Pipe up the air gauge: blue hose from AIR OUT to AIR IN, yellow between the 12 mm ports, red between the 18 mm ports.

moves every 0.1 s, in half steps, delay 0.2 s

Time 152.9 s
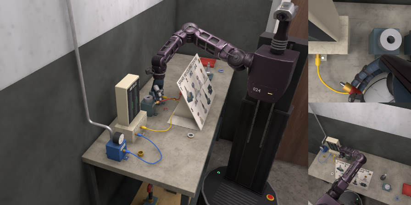C533 R504680534526564428464576554009t512527604i519548605m504549605r491536547l482535543e547610596

hold
hold
hold
hold
hold
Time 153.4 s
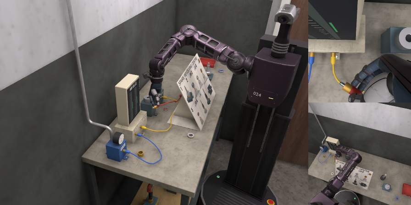C533 R501680524527564428464576554009t512527604i519548605m504549605r491536547l482535543e545610588

hold
hold
hold
R508478517505506504500
R513458535511514507500
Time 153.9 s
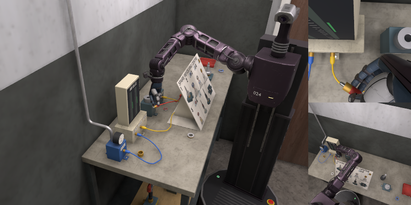C533 R501680524526564428464576554009t512527604i519548605m504549605r491536547l482535543e545610588

R519444551514522508500
R521442553516528509500
R516450546518532509500
R514466533519532507500t501513496i499493498m500493497
R510486517519532505500t501511497i499494498m500494497
